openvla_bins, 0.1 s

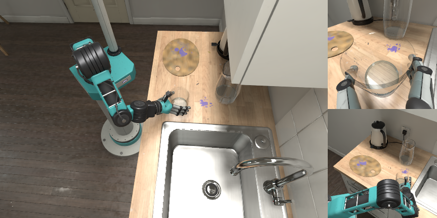R 72 -35 974, 78 -20 59, 53 72 -45, 105, tips 0 -60 122, 19 60 123, 0 59 123, -19 60 123. Camera 888, -5 -50 -87

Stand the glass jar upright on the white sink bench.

119 130 121 128 128 128 255 128 128 128 128 128 128 128 128 128 128 128 128
